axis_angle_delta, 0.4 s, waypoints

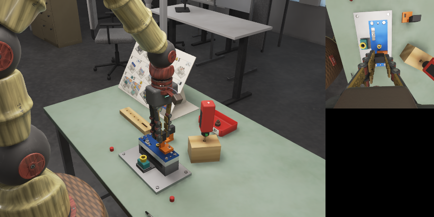R 483 38 144, -1 0 -100, 99 -14 -1, 25. Camera -100 -562 735, 60 61 -51, 71 -70 0

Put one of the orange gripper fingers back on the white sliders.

position: 0.0 0.0 0.0; rotation: -0.30 0.05 0.95 0.9; gripper: 4.0
